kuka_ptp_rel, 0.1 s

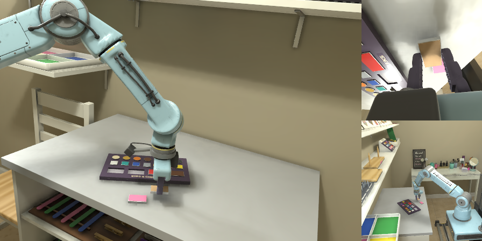R joints 36 57 -20 84 12 50 -20, 457 -441 44, 0 0 -100, -86 -51 0, 29. Torso joints 530. Camera -145 -758 478, 86 39 -34, 45 -89 10

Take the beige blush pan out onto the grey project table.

PTP_REL {A1 0.17, A2 0.12, A3 0.00, A4 -0.25, A5 -0.07, A6 0.14, A7 -0.12}
GRIP(0.0)
